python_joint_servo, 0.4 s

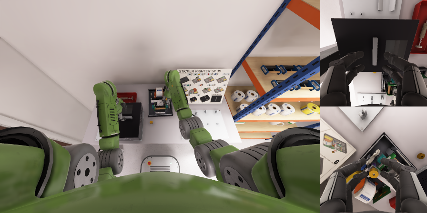R joints -15 18 26 60 133 131 9, 564 -68 115, 0 0 -100, -74 67 0, 32, tips 18 -24 147, 18 24 147, -18 25 147, -18 -24 146. L joints 10 -37 79 72 118 151 -72, 409 253 187, 0 0 -100, 100 0 0, 46, tips 18 31 147, 18 -31 147, -18 -31 146, -18 31 147. Torso joints 848. Base. Head 0 60. Camera 100 1 827, 50 0 -87, 0 -100 0
right.servo_j([-0.260, 0.306, 0.461, 1.053, 2.315, 2.284, 0.164])
right.gripper.move(0.032)
right.move_thumb(0.018, -0.024, 0.147)
right.move_index(0.018, 0.024, 0.147)
right.move_middle(-0.018, 0.025, 0.147)
right.move_ring(-0.018, -0.024, 0.146)
left.servo_j([0.166, -0.653, 1.381, 1.262, 2.054, 2.629, -1.250])
left.gripper.move(0.046)
left.move_thumb(0.018, 0.031, 0.147)
left.move_index(0.018, -0.031, 0.147)
left.move_middle(-0.018, -0.031, 0.146)
left.move_ring(-0.018, 0.031, 0.147)
torso.move(0.848)
base.move(0.000, 0.000, 0.000)
head.move(0.002, 1.048)

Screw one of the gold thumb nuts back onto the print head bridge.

right.servo_j([-0.251, 0.318, 0.483, 1.000, 2.332, 2.259, -0.145])
right.move_middle(-0.018, 0.023, 0.147)
left.move_thumb(0.018, 0.030, 0.147)
left.move_index(0.018, -0.031, 0.146)
left.move_middle(-0.018, -0.032, 0.146)
left.move_ring(-0.018, 0.032, 0.147)
